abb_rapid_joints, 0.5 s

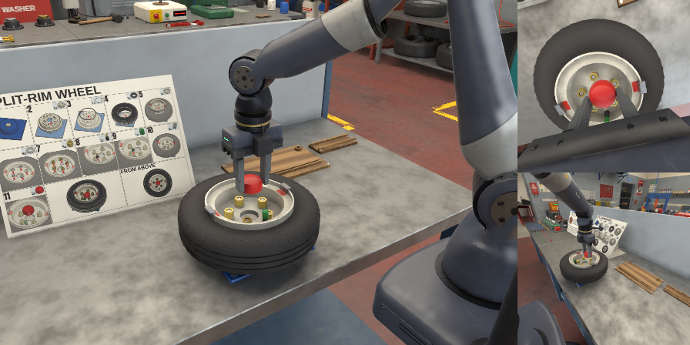R joints -33 32 87 -1 61 35, 437 243 135, 1 -1 -100, -4 -100 1, 47. Torso joints 530. Base. Camera -202 661 573, 73 -49 -48, -55 -83 2
MoveAbsJ [-32.9,32.3,87.0,-0.5,60.6,35.2], vmax, fine, tool0;
g_MoveTo 46.6;
Set_torso [530.0];
Set_base [0.0,0.0,0.0];

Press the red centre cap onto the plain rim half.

MoveAbsJ [-35.2,32.6,89.2,-0.2,58.2,37.3], vmax, fine, tool0;
g_MoveTo 36.6;
